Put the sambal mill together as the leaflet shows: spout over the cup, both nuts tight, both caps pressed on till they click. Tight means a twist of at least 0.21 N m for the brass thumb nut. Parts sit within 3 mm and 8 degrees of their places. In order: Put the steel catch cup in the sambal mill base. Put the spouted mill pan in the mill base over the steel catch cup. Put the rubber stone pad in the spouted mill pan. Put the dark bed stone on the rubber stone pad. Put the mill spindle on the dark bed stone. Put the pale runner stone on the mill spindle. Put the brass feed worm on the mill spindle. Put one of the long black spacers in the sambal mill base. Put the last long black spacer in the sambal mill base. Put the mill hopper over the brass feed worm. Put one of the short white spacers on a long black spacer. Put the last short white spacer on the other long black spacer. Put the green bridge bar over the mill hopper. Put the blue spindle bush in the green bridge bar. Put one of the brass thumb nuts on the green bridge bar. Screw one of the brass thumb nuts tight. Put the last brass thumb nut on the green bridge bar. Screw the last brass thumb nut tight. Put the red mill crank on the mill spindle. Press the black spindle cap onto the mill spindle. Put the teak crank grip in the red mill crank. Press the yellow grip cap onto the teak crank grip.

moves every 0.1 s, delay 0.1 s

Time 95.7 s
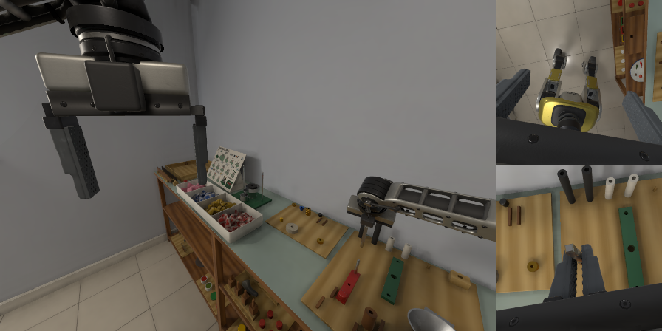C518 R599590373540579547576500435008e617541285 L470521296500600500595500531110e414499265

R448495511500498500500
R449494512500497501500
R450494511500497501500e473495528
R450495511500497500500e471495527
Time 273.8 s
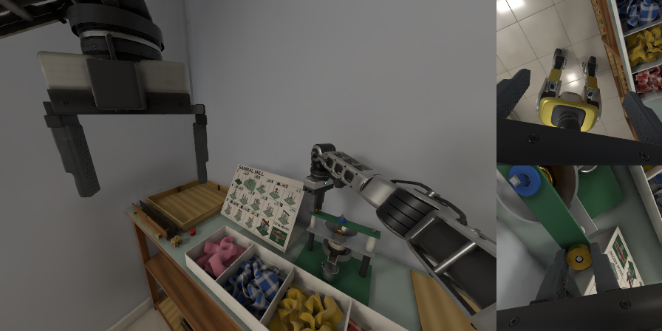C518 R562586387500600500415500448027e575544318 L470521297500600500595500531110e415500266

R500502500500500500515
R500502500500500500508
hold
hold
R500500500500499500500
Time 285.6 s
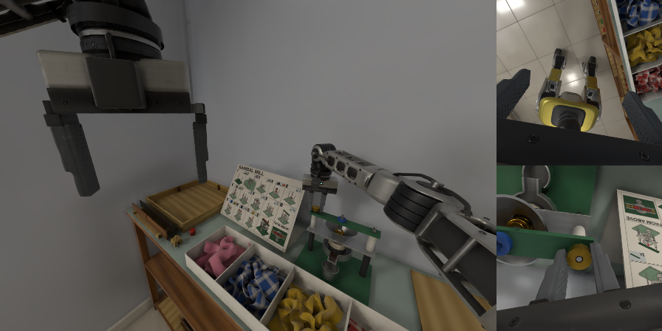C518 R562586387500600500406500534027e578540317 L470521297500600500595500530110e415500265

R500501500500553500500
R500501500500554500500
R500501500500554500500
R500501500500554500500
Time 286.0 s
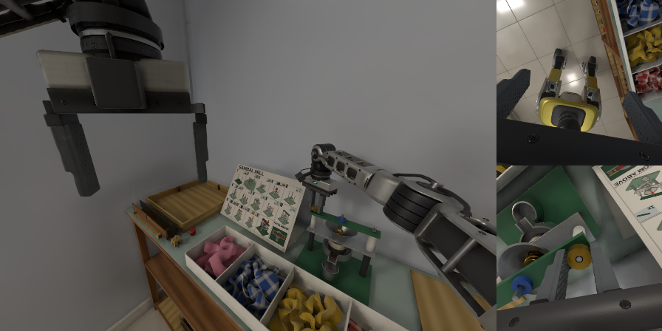C518 R562587387500600500456500590027e577541317 L470521297500600500595500530110e415500265

R500501500500554500500
R500501500500553500500
R500501500500553500500
R500501500500554500500
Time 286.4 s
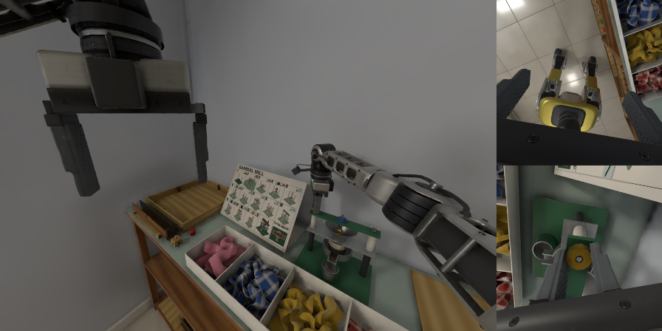C518 R562587387500600500536500593027e577541317 L470521297500600500595500531110e415500265

R500501500500554500500
R500501500500554500500
R500501500500554500500
R500501500500554500500
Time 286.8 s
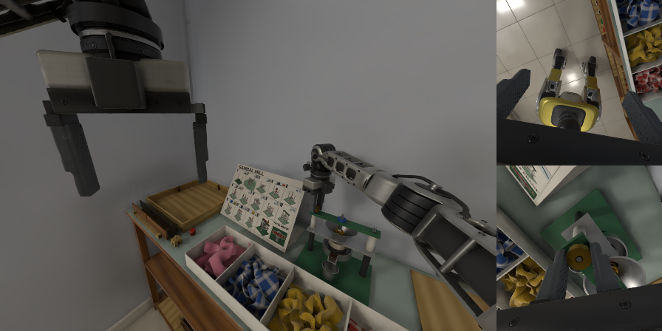C518 R562587387500600500593500537027e577541317 L470521297500600500595500531110e415500265

R500501500500554500500
R500500500500554500500
R500500500500554500500
R500500500500554500500
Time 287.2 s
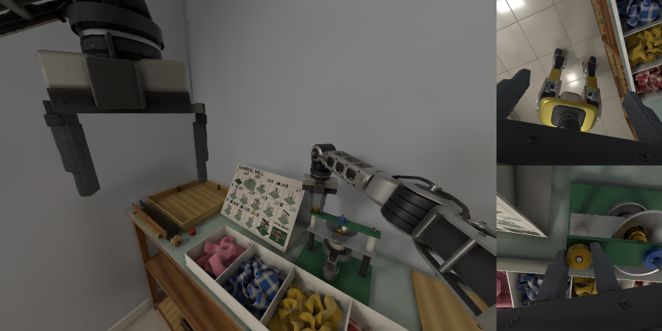C518 R562587387500600500590500457027e577542317 L470521297500600500595500530110e415500265

R501500500500554500500
R501500500500554500500
R501500500500554500500
R501500500500554500500
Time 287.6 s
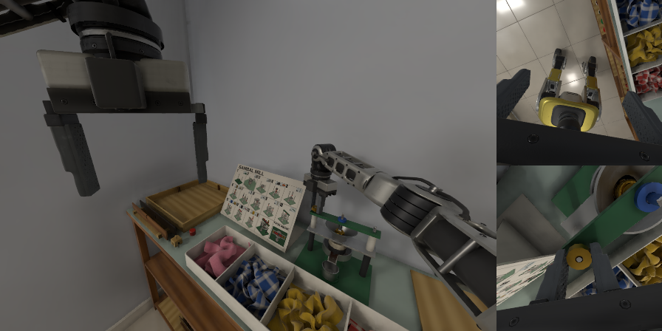C518 R562587387500600500529500404027e577542317 L470521297500600500595500531110e415500265

R501500500500554499500
R501500500500554500500
R501500500500554500500e498504501
R501500500500550500515
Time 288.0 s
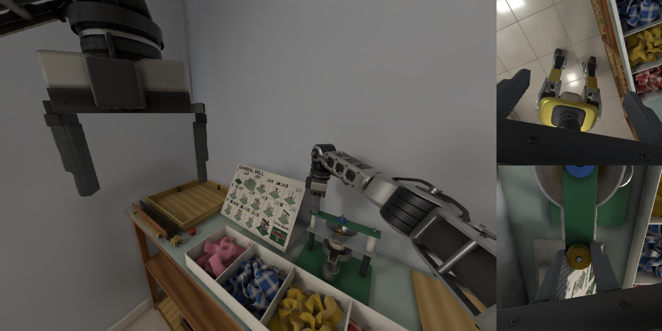C518 R562587387500600500449500414027e577543317 L470521297500600500595500531110e415500265

R501500500500531500508
hold
hold
hold
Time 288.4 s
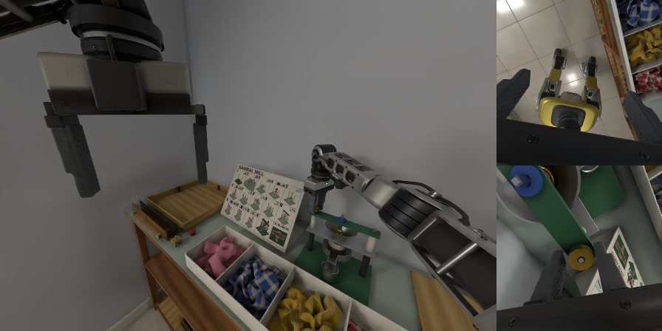C518 R563587387500600500415500447035e576544317 L470521297500600500595500531110e415500265

hold
hold
R500500500500478500500
R500500500500457500500
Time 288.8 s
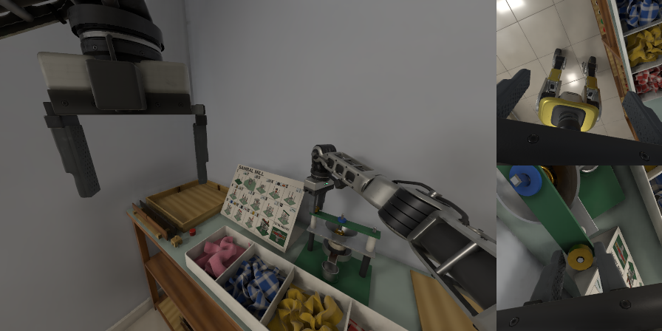C518 R563587387500600500418500443035e576544317 L470521297500600500595500531110e415500265

R500500500500450500500
R499500500500449500500
R500500500500449500500
R500500500500449500500
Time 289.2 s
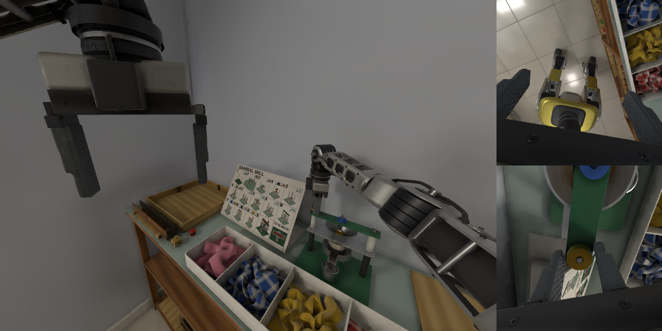C518 R562587387500600500480500402035e576544317 L470521297500600500595500531110e415500265

R500500500500449500500
R500500500500448500500
R500500500500448500500
R500500500500449500500
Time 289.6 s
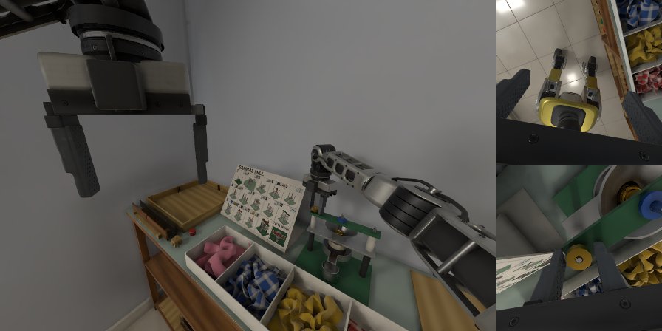C518 R562587387500600500556500417035e576543317 L470521297500600500595500531110e415500265

R500500500501449500500
R500500500501449500500
R500500500500449500500
R500500501500449500500
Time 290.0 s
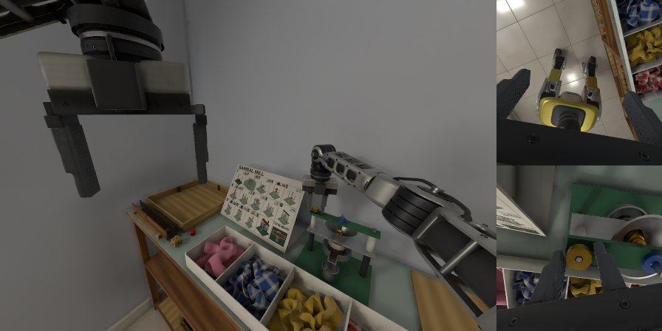C518 R562587387500600500598500481035e577543317 L470521297500600500595500530110e415500265

R500500500500449500500
R500499500500449500500
R500499500500449500500
R500500500500449500500
